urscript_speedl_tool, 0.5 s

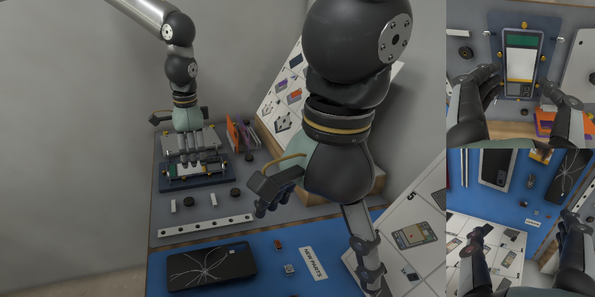R 100 271 225, 0 100 0, -57 0 82, 126, tips 0 -75 145, 23 74 147, 0 74 147, -23 74 147. L -104 393 616, 0 100 -1, -18 1 98, 64, tips 0 42 145, 23 -40 147, 0 -40 146, -23 -40 147. Base. Camera 464, -3 53 85, 100 5 0

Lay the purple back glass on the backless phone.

speedl(in_tool([0.000, 0.000, 0.000, 0.00, 0.00, 0.00]), a=5) # right
rq_move(0) # right
set_thumb([0.000, 0.000, 0.000]) # right
set_index([0.000, 0.000, 0.000]) # right
set_middle([0.000, 0.000, 0.000]) # right
set_ring([0.000, 0.000, 0.000]) # right
speedl(in_tool([-0.044, 0.064, -0.041, -0.04, 0.11, 0.61]), a=5) # left
rq_move(198) # left
set_thumb([0.000, -0.032, 0.000]) # left
set_index([0.000, 0.035, 0.000]) # left
set_middle([0.000, 0.034, 0.000]) # left
set_ring([0.000, 0.034, 0.000]) # left
set_base([0.000, 0.000, 0.000])
